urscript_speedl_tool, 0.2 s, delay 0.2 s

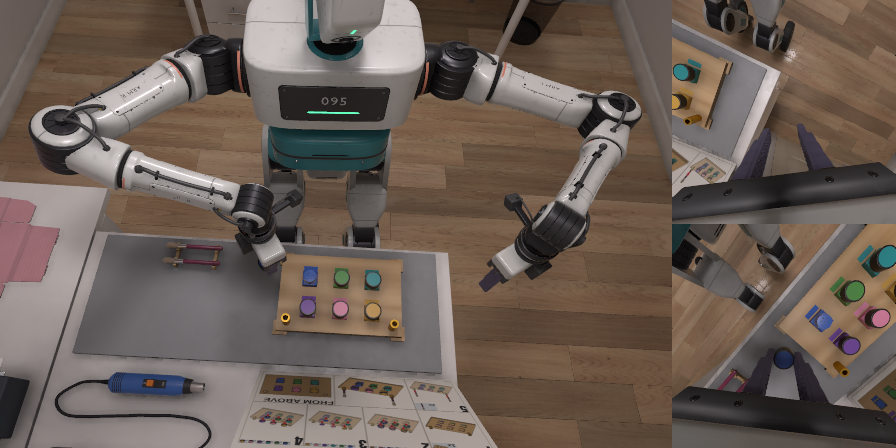R -111 906 342, -1 100 0, 51 0 -86, 36. L 380 859 294, 0 100 0, 86 0 51, 49. Base. Camera 989, 4 90 43, 100 -5 0

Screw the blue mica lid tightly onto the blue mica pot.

speedl(in_tool([0.026, 0.078, -0.001, 0.02, 0.00, -1.94]), a=5) # right
rq_move(203) # right
speedl(in_tool([0.000, 0.000, 0.000, 0.00, 0.00, 0.00]), a=5) # left
rq_move(158) # left
set_base([0.000, 0.000, 0.00])
